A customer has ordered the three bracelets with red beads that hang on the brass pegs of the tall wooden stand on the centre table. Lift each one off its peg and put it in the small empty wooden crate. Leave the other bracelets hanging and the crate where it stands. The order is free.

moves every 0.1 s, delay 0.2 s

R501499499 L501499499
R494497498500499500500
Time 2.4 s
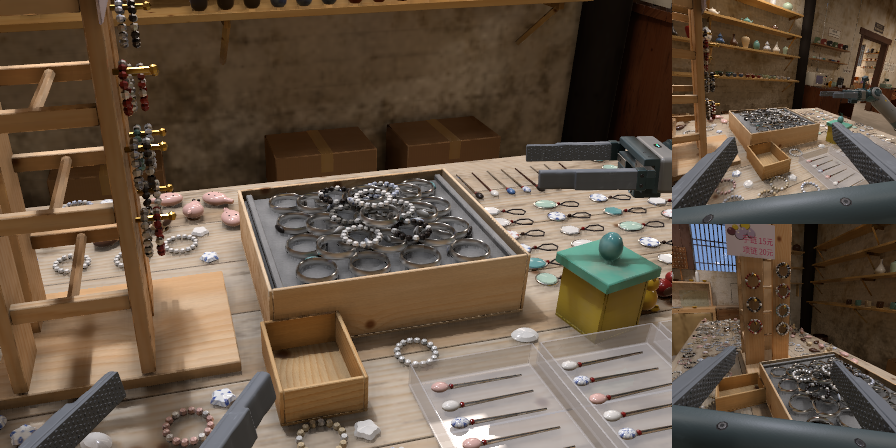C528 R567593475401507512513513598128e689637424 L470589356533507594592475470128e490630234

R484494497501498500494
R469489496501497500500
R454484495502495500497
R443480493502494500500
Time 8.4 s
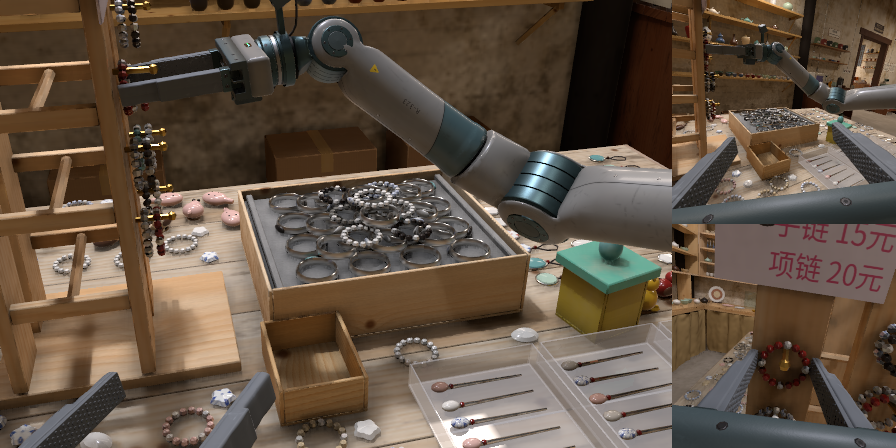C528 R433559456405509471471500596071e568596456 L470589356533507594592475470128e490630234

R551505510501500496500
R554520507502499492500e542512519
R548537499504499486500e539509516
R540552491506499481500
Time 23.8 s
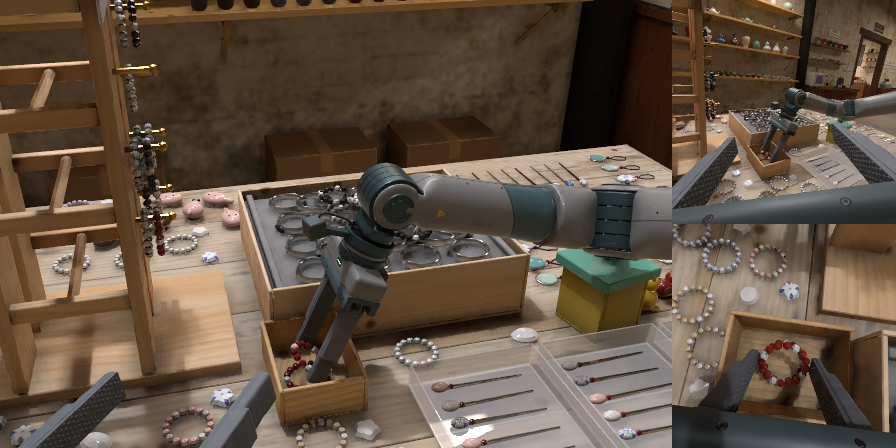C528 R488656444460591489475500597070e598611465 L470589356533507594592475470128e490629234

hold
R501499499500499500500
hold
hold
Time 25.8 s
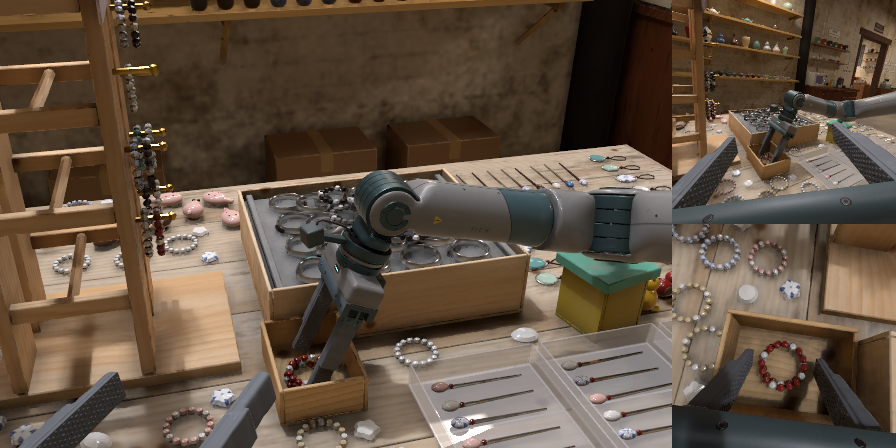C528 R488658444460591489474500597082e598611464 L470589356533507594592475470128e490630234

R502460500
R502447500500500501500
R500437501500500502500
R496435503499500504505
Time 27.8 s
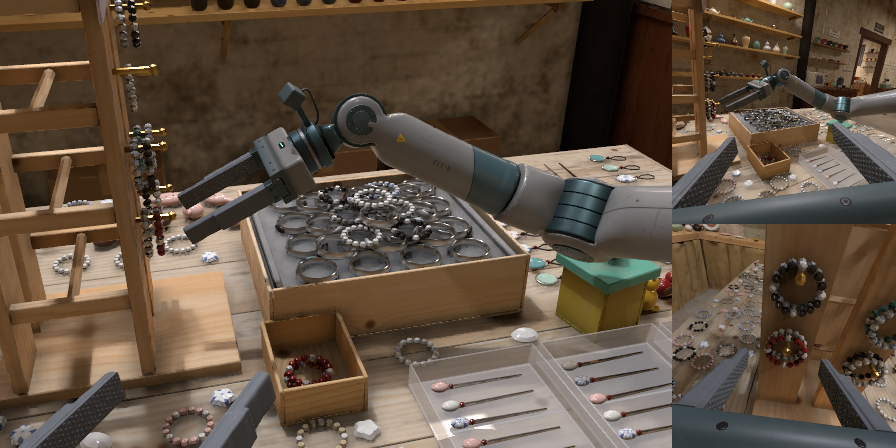C528 R446606459412542476473500596095e584608460 L470589356533507594592475470128e490629234

hold
hold
hold
hold
R496501499
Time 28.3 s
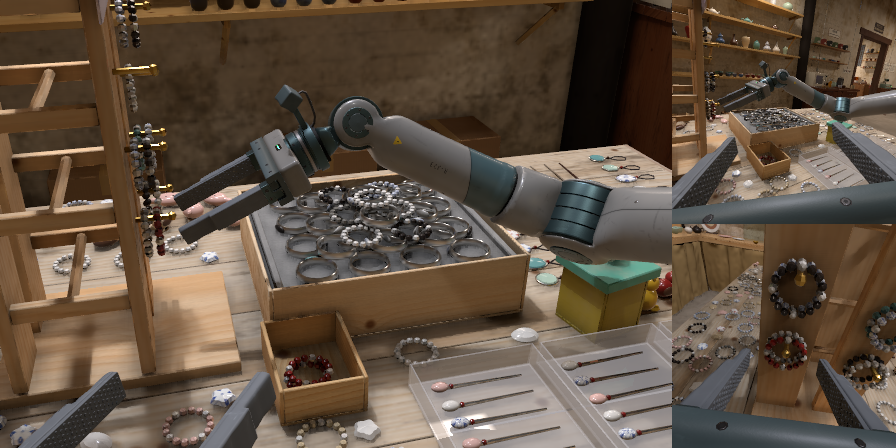C528 R446606459412541476473500596090e584608460 L470589356533507594592475470128e490629234

R490503498
R484505497
R483506496
R484507495
R487506495
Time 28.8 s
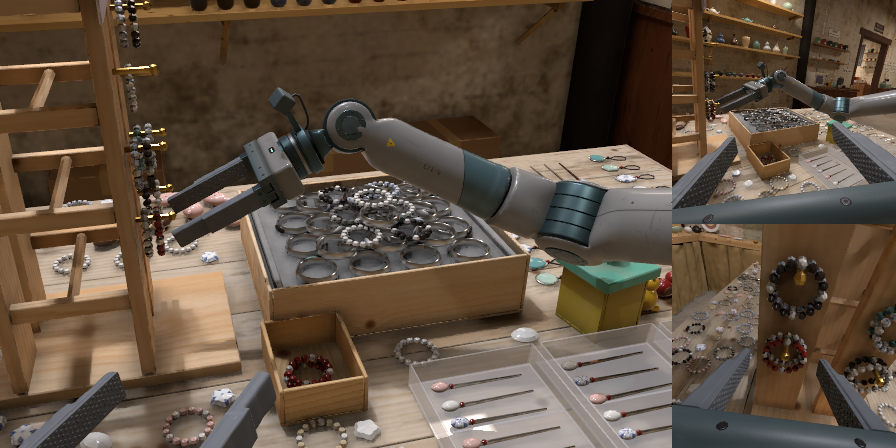C528 R442608458412541475473500596090e579607458 L470589356533507594592475470128e490629234

R491504497
hold
hold
R501499499500500500477
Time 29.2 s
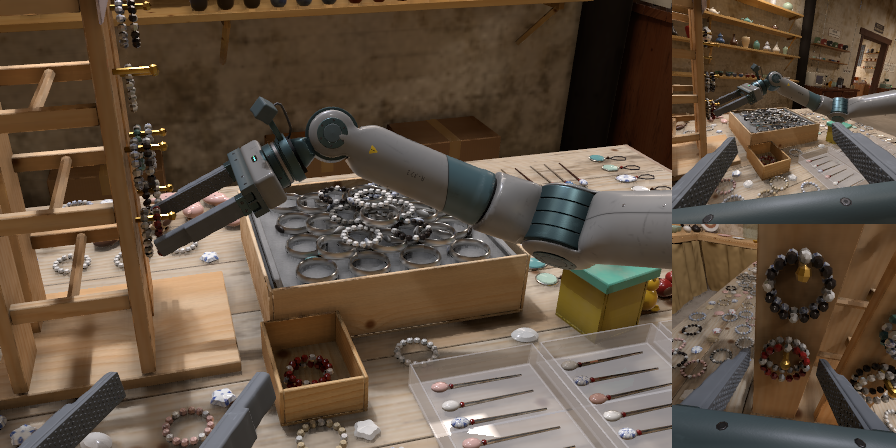C528 R437610457412541475473500596090e576607456 L470589356533507594592475470128e490629234

hold
hold
hold
R501498500500500500495
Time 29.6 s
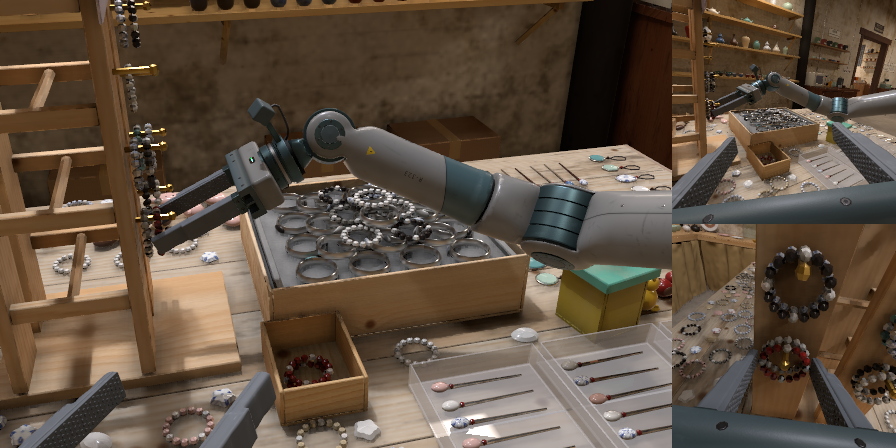C528 R437610457412541475473500596070e576607456 L470589356533507594592475470128e490629234

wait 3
R507492501
R514487503
R528486507e520503510
R542491510500500499500
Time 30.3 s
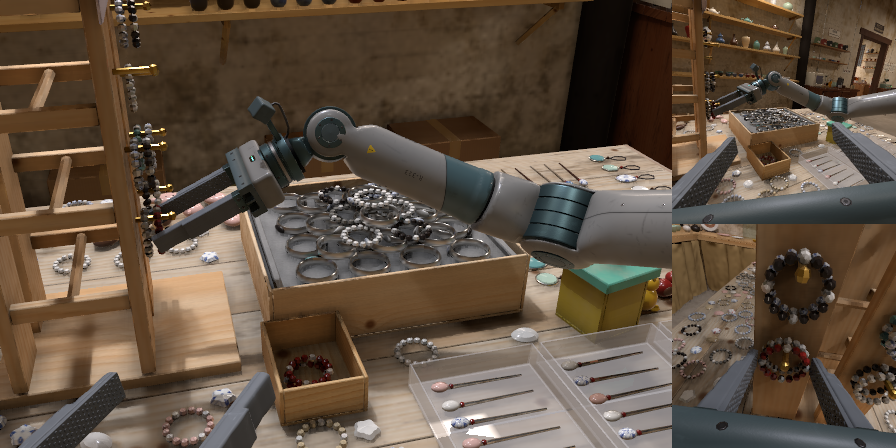C528 R438609457412542476473500596070e576607456 L470589356533507594592475470128e490629234

R553500508501500496500
R558508503502500491500
R555517493504500484500
R548523485505499479500
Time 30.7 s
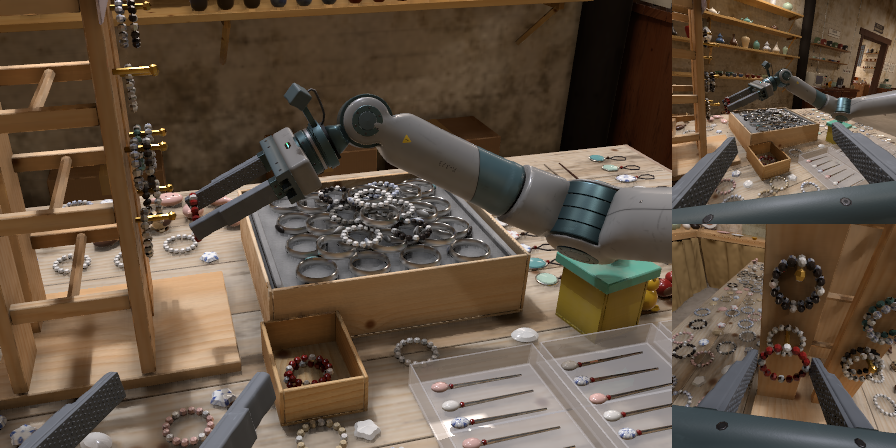C528 R455607460414545477474500597070e591608463 L470589356533507594592475470128e490629234

R542527480506499476500
R540527479506500476500
R540527479506500475500
R540527479506500475500
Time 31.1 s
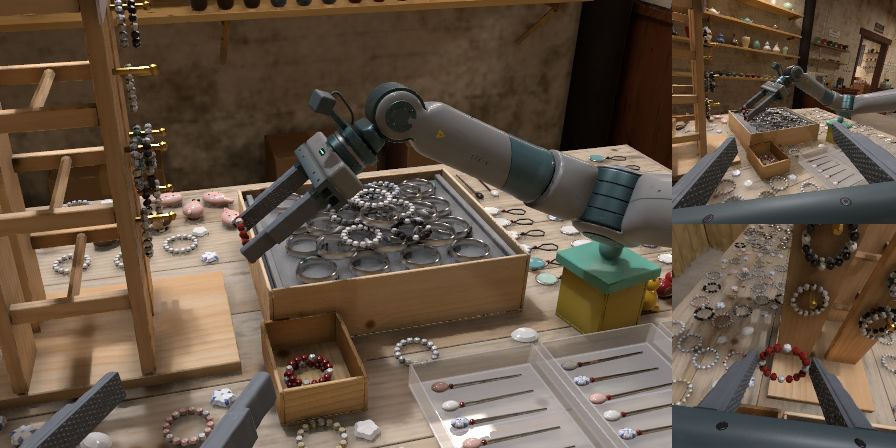C528 R470616454428567481474500597070e597604468 L470589356533507594592475470128e490630234

R540525479506500475500
R538524480506500476500
R532520483506500480500
R525515487504500485500
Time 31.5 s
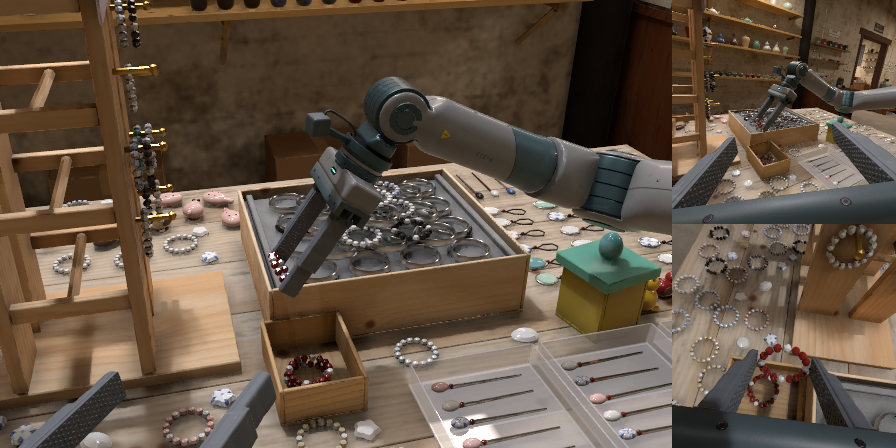C528 R482624448447584486474500597070e596600469 L470589356533507594592475470128e490630234

R515508492502500491500
R508503496
hold
hold
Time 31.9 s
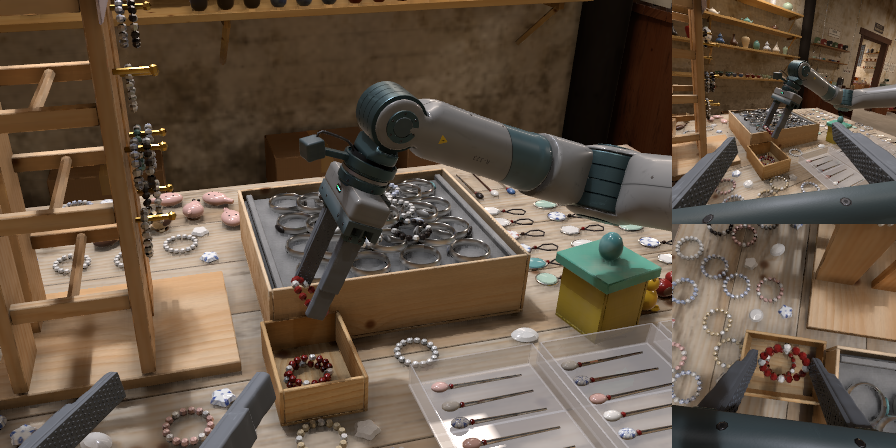C528 R489629444461592490475500597070e593598469 L470589356533507594592475470128e490629234

R501499500
hold
R501504500
R502513500
R503527501
R504542501
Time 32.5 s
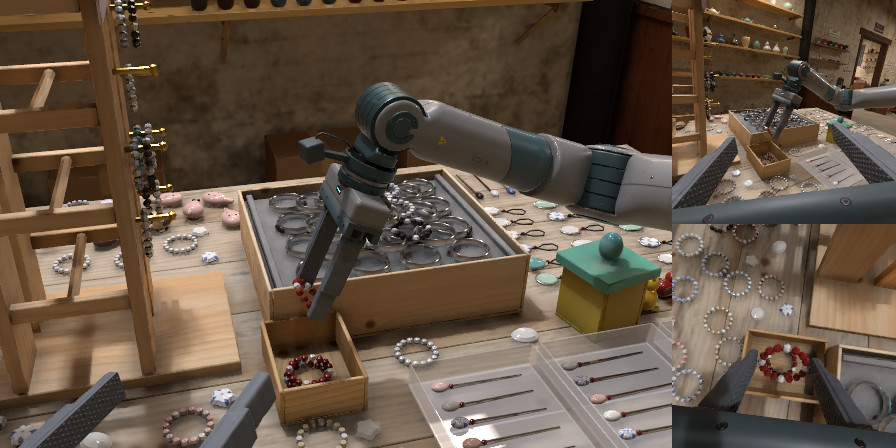C528 R490630444462592490474500597070e593598468 L470589356533507594592475470128e490629234

R504550501
R501548500501501500500
R499539499
R496528498
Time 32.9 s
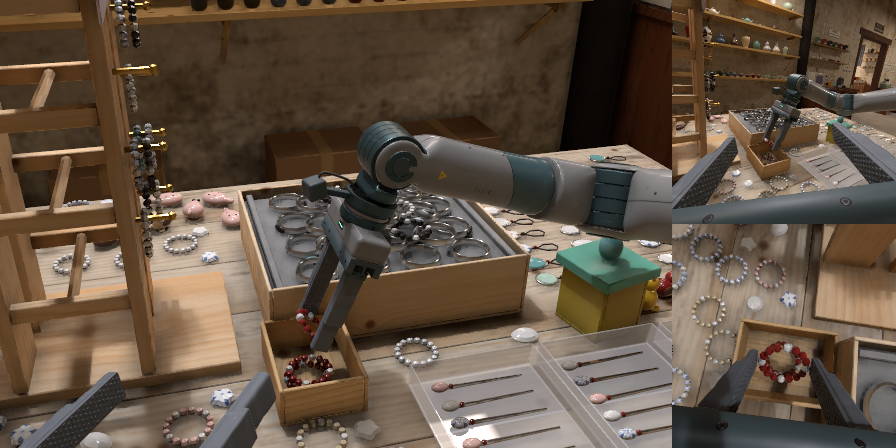C528 R490647445462592490475500597070e597605467 L470589356533507594592475470128e490629234

R496518498
R499510499500500500500
hold
R501502500
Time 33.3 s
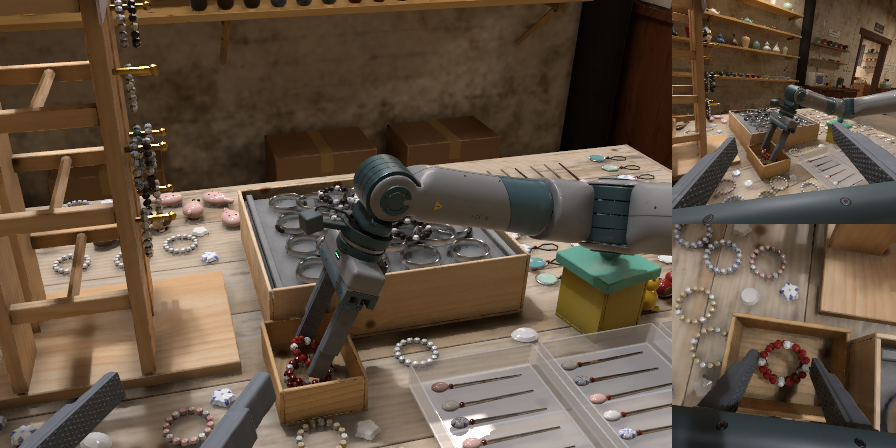C528 R489653444462592491475500597071e597608465 L470589356533507594592475470128e490629234

L501499500
hold
R501500499500500500514
R501500499500500500512
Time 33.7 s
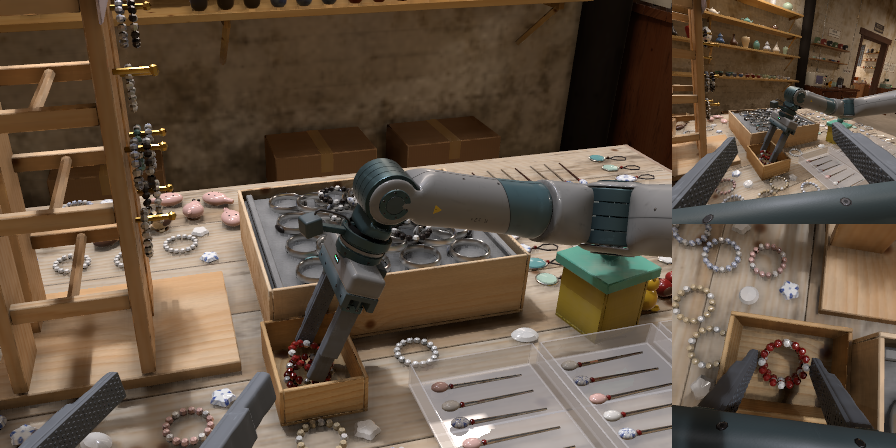C528 R489654444462592490475500597070e597609465 L470589356533507594592475470128e490630234

hold
hold
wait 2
R501489500
R501478500
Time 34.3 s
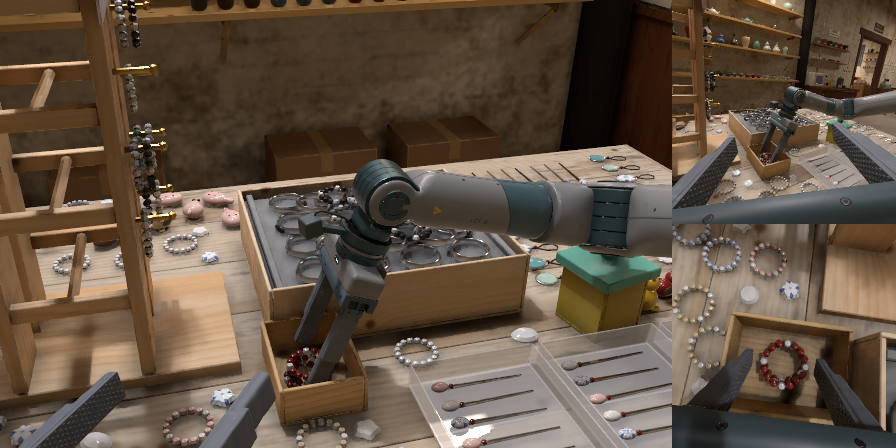C528 R489655444462592490475500597082e597609465 L470589356533507594592475470128e490629234

R501461500
R501448500500500501507
R505439501499500503500
R510436502498500505514
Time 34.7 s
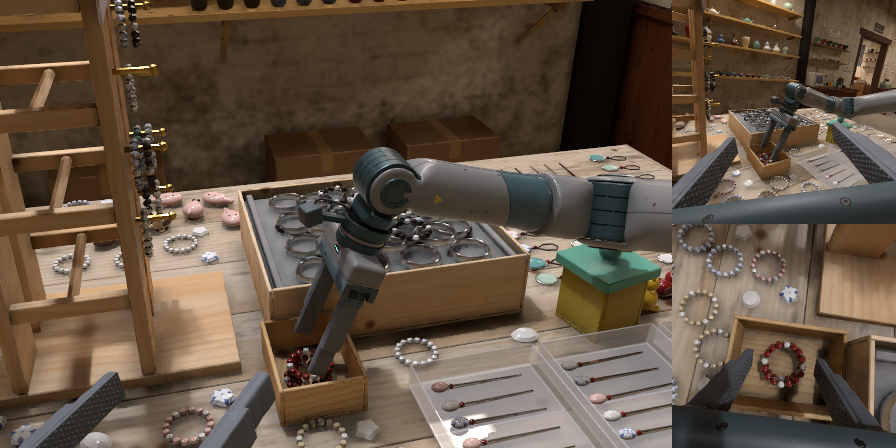C528 R489649444462592490475500597082e596606466 L470589356533507594592475470128e490629234

R516438504498500508500e517483512
R520441505497499511506
R520452505497500511500
R516464503497500509500
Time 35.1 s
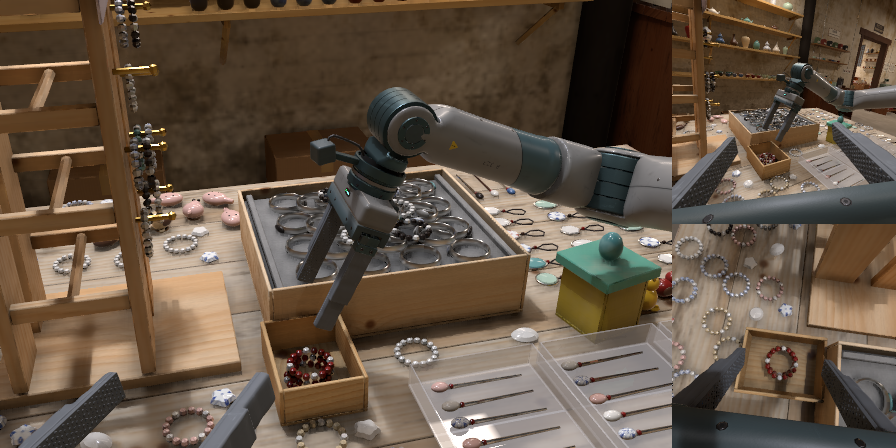C528 R492628445457590489475500597104e598598470 L470589356533507594592475470128e490630234

R510480501
hold
hold
hold
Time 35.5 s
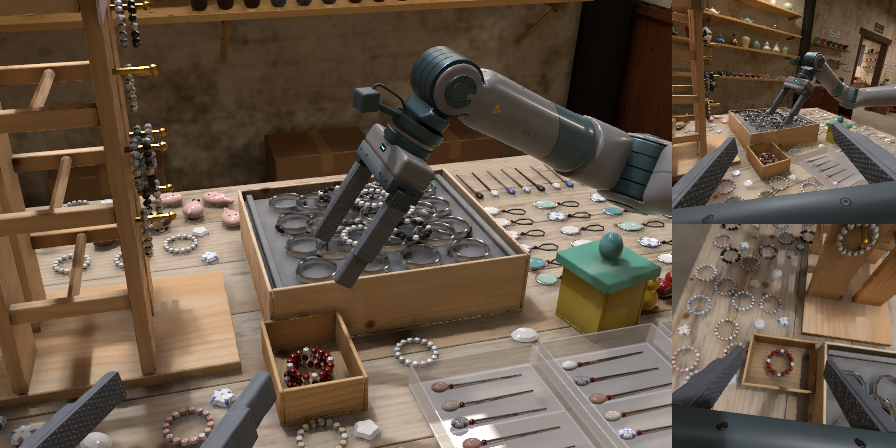C528 R497614446447584487475500597110e607595473 L470589356533507594592475470128e490630234

R501499500
hold
hold
hold
